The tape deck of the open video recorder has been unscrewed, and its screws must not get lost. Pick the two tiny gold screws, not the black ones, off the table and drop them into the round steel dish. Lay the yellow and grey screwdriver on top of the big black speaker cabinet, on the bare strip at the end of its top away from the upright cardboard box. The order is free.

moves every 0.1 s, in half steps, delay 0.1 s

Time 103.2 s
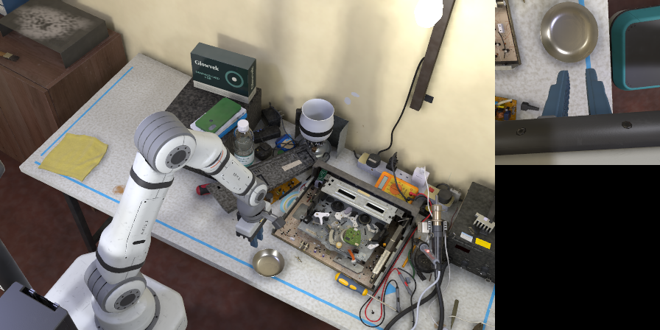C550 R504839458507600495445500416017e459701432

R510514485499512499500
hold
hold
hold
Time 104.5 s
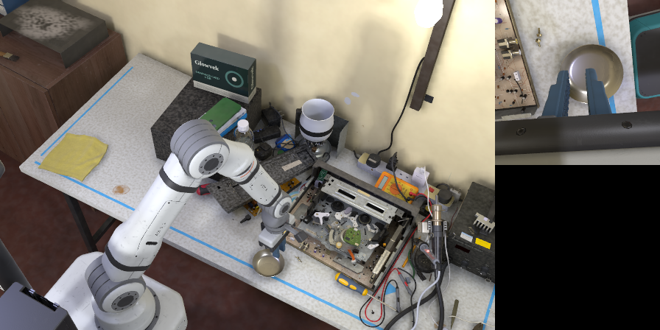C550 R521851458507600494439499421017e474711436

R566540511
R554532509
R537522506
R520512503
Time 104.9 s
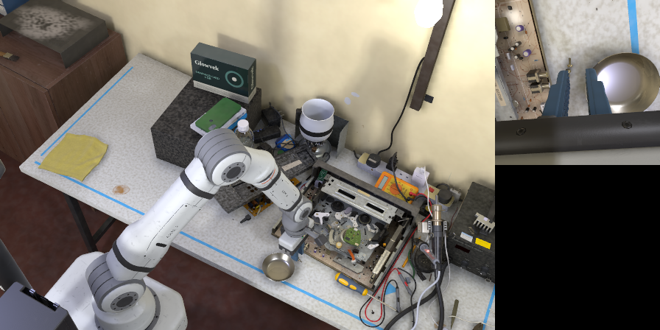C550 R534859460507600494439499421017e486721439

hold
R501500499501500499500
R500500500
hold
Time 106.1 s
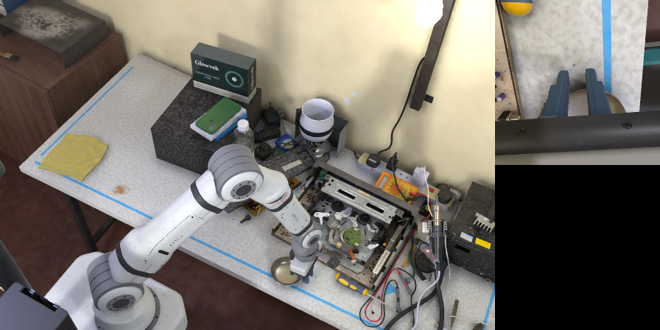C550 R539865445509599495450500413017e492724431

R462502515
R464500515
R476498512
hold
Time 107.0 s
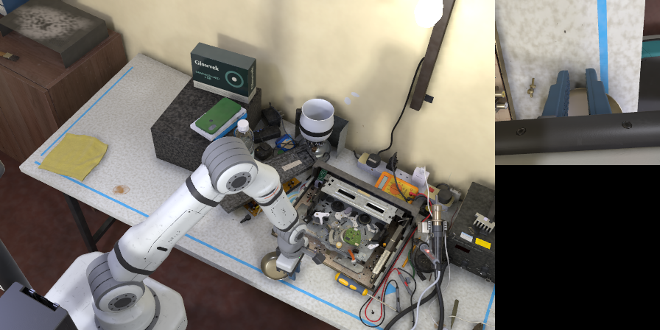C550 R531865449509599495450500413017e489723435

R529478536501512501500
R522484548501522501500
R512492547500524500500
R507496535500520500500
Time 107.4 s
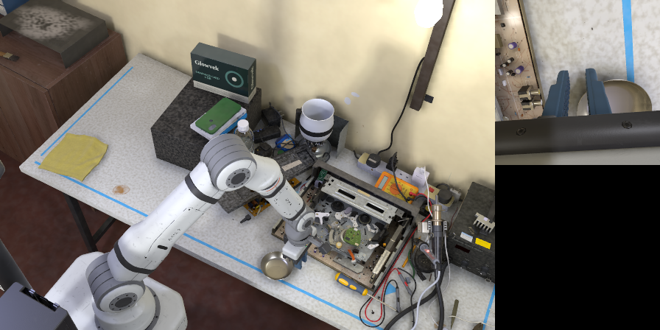C550 R536862457508600494440500420017e488723437

R505496520500512500500
hold
hold
R499502499
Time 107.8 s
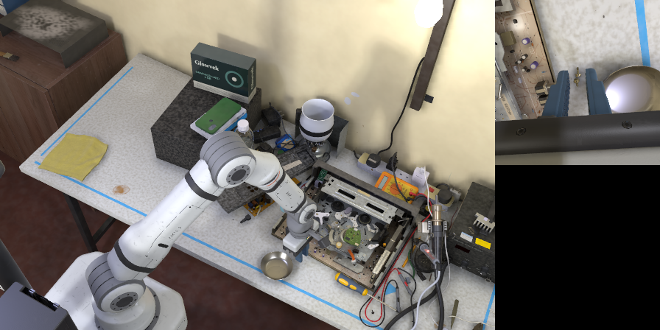C550 R536861460508599493435500424017e488724440

R500514500
R500528500
R501534501
R501528501
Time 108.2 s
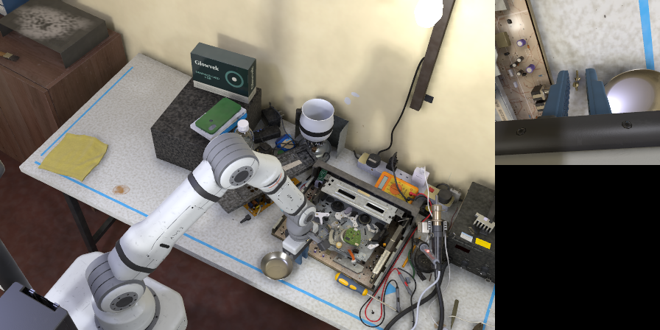C550 R536865460507600493435500424017e490726441

R500516500501500501500
hold
R499500499
R497500500500502500483
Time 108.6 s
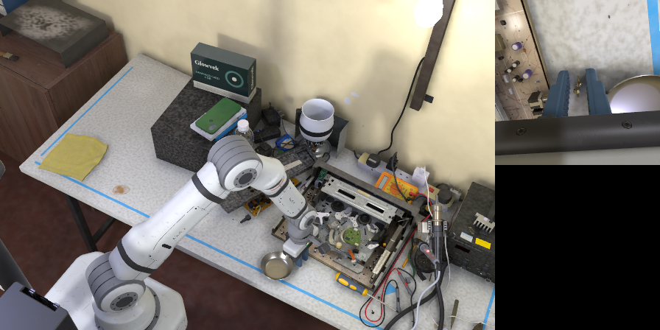C550 R537868461507600494435500424017e492729442

R500500500
hold
hold
hold
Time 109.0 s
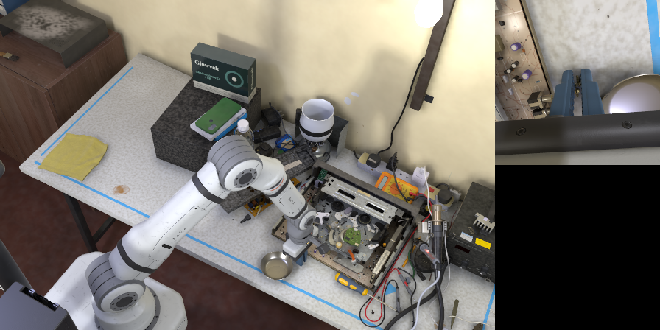C550 R537868461507600494434500425007e492729442

hold
R500496500
R500478500
R499460499
R499456499
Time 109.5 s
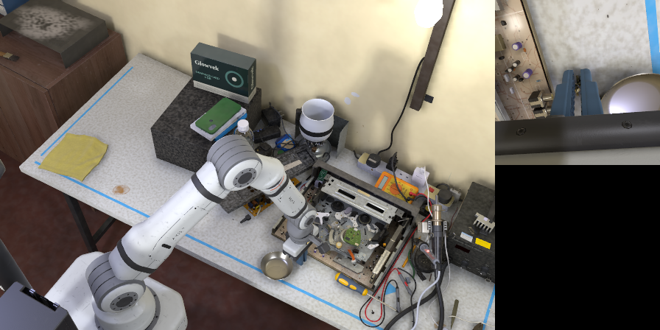C550 R537867461507600494434500425007e491728441

R500466500
R501480501
hold
hold
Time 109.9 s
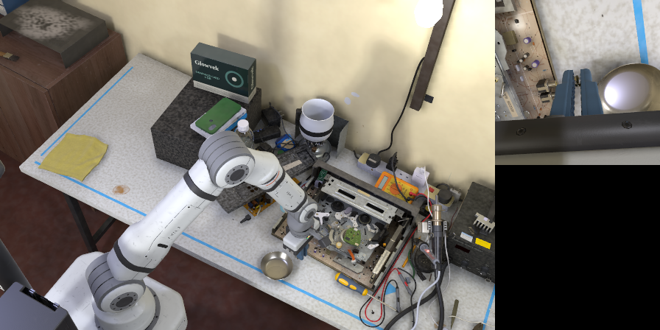C550 R536859461507600494434500425007e487723439

hold
R479498495
R458496491499500501500
R437496486496500501500
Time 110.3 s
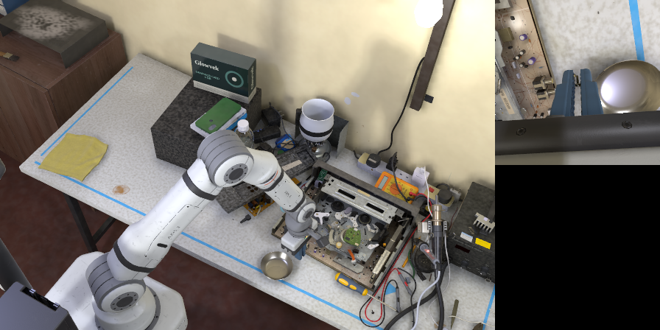C550 R534859460507600494434500425007e487722439

R425500484496500504500
R431514484
R446530488497500503500
R468536493
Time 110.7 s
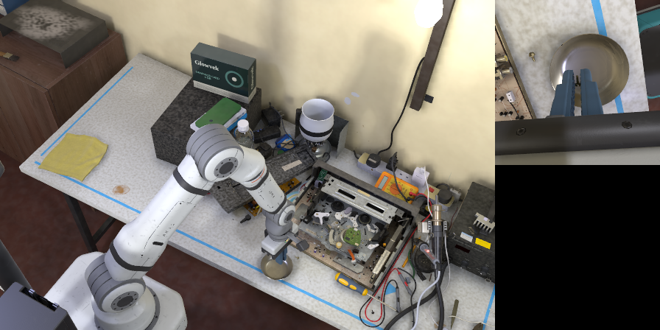C550 R519861456505600492434497425007e482718440

R486532497500500500511
R494518497
hold
hold
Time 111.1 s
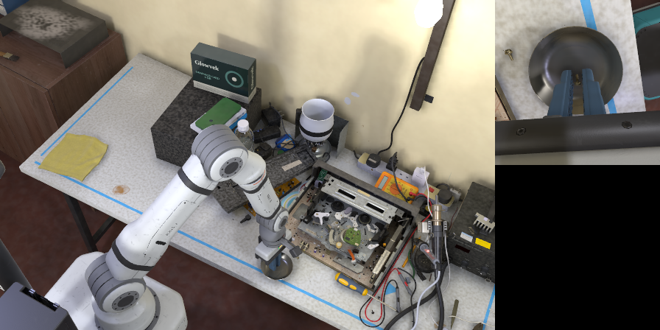C550 R516866456505599491434496425014e484721442

hold
hold
R504480501
R511462506
R534462515500498500500
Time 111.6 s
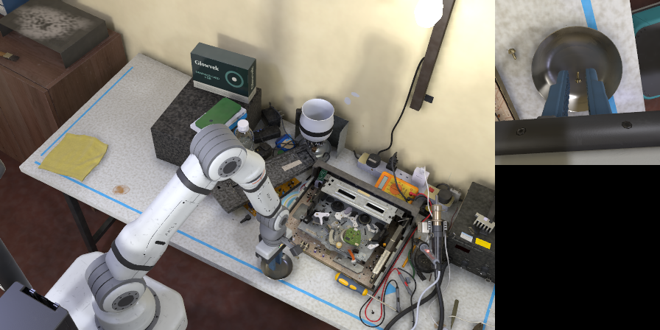C550 R517863456505599491434497425018e483720442

R555474522501496499500
R566494525503494497500
R563508525503492497500
R549512519
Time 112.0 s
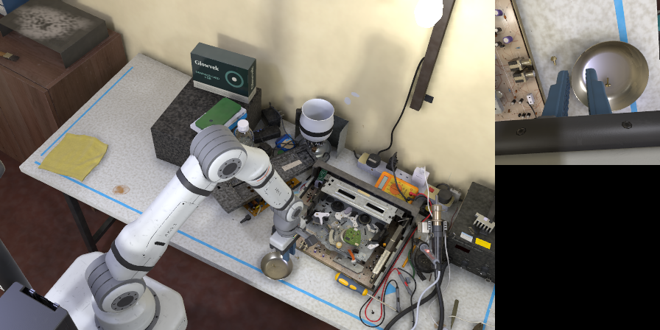C550 R528860461506600493437498423018e483720441

R534508515501496499500
R515504507
hold
hold
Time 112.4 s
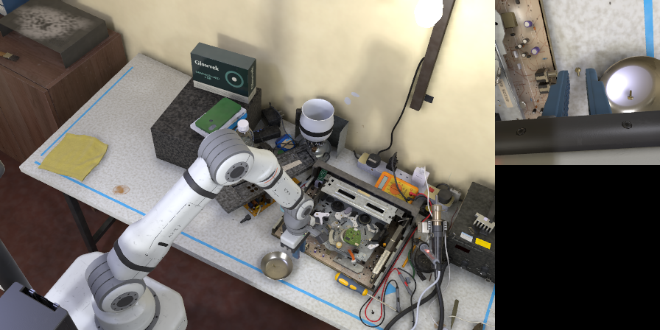C550 R534861463507600494439499421018e487724442

hold
R500514500
R500528500500500497500
R500534500
R500528500501500499500
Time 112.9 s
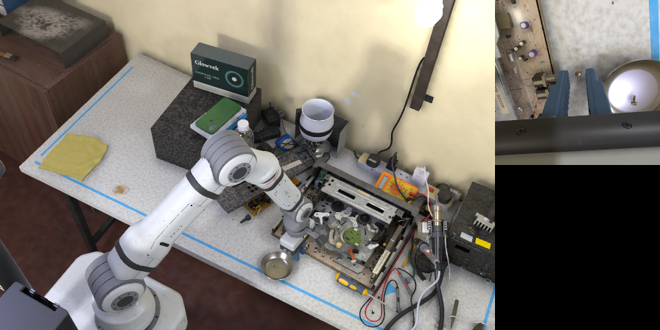C550 R534866464508599494439500421018e489727443

R499516499
hold
R500500500
R500500500500500500483
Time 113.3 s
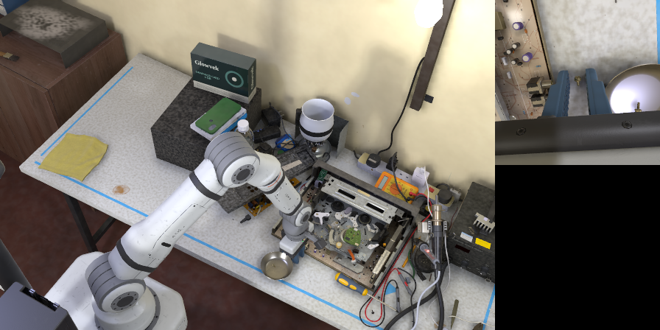C550 R534868463508599494439501421018e490728444

hold
hold
hold
hold
hold
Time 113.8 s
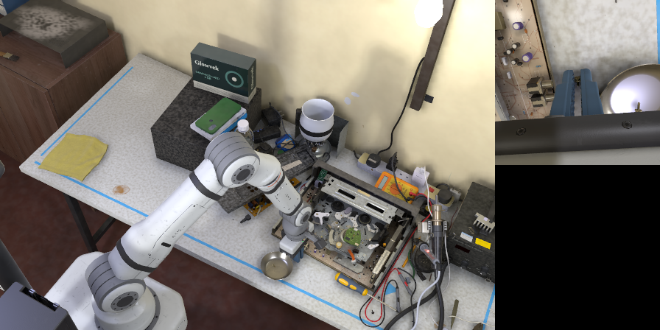C550 R534868463508599494439500421007e490728444

R500496500
R500478500
R500460500
R500456500
R499464499
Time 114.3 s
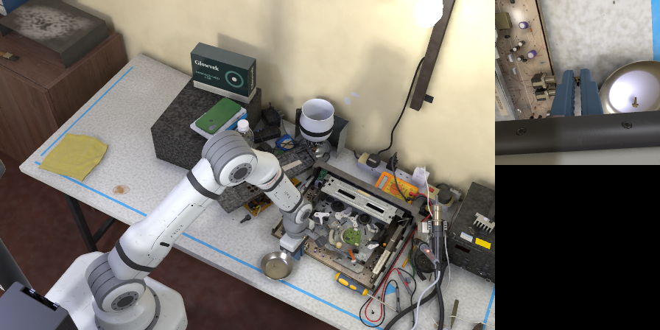C550 R534864463508599494439501421007e488725443

R499480499
hold
hold
hold
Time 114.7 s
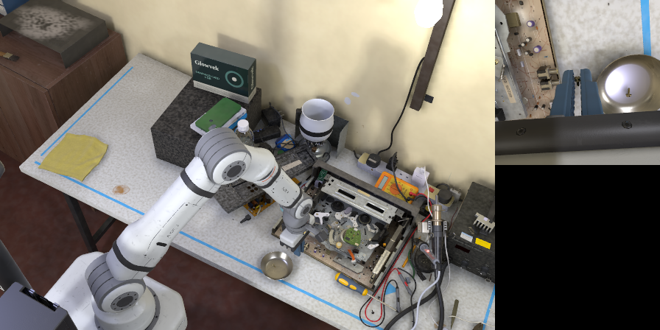C550 R534859463508599494439501421007e486722441

R478498486499500501500
R454498470497500503500
R438508460496502501500
R437522458494502503500
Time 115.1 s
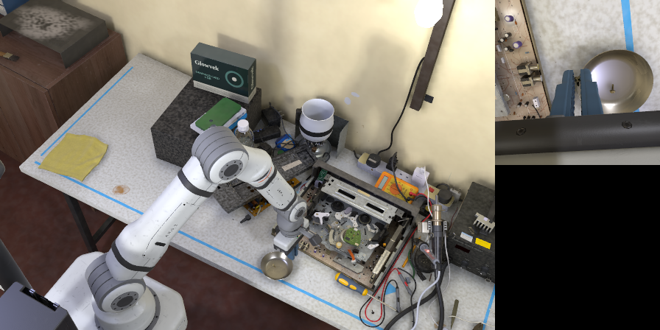C550 R528859459507599493439499421007e484720440

R454534470
R478536486499500501511
R492524494
hold
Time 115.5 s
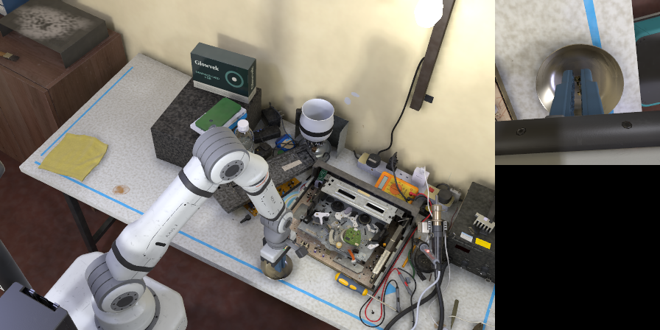C550 R520866454506599491438496422012e485721440

hold
hold
hold
R507476499
R518454493503498500516
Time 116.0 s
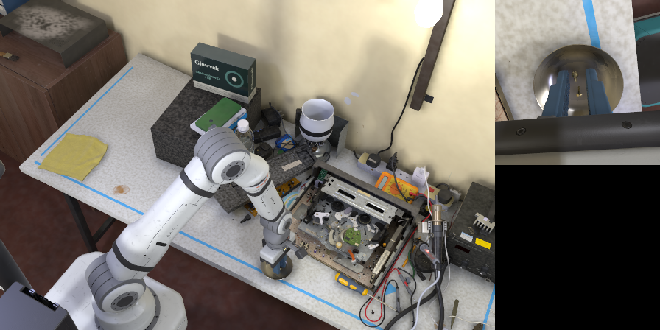C550 R520866453506599491438496422018e485722441

R545452484510498496500
R574464473514496492500
R594480467519496490500
R599490467520496489500
